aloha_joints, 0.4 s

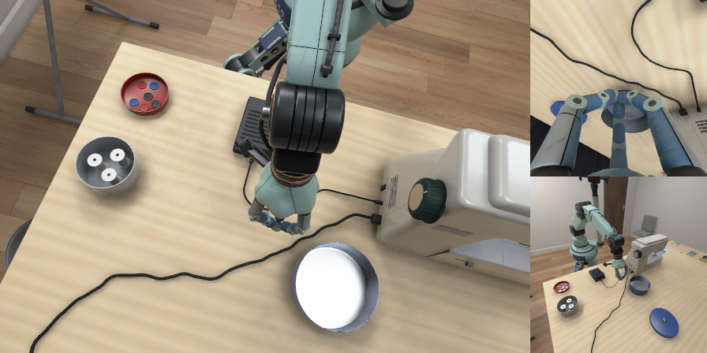R joints -50 41 67 -6 52 -110, 412 522 122, 11 21 -97, -95 31 -3, 7, tips 0 -14 146, 6 3 146, -11 7 146. Torso joints 159. Camera 551 591 691, -26 -24 -93, -85 52 10
[-0.872, 0.708, 1.171, -0.112, 0.907, -1.925, 0.05, 0.000, -0.014, 0.146, 0.006, 0.003, 0.146, -0.011, 0.007, 0.146, 0.159]

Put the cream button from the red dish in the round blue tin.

[-0.978, 0.901, 0.872, -0.120, 0.950, -2.222, 0.00, 0.000, -0.010, 0.145, 0.002, 0.001, 0.143, -0.007, 0.004, 0.143, 0.159]
